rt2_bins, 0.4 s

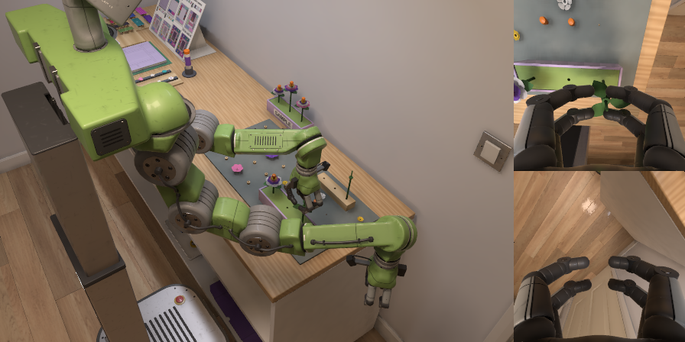R 444 -554 124, 0 0 -100, 72 69 0, 24, tips 19 -20 130, 18 20 130, -18 20 131, -18 -20 131. L 478 -212 137, 0 0 -100, -1 -100 0, 14, tips 18 15 130, 18 -14 130, -18 -14 131, -18 14 131. Base. Camera -178 -898 1180, 42 59 -69, 82 -57 0

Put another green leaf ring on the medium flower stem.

0 128 128 128 128 128 128 208 128 128 128 128 128 128 128 128 128 128 128 128 128 128 126 128 128 128 255 128 128 128 128 129 128 128 128 128 128 127 128 128 128 128
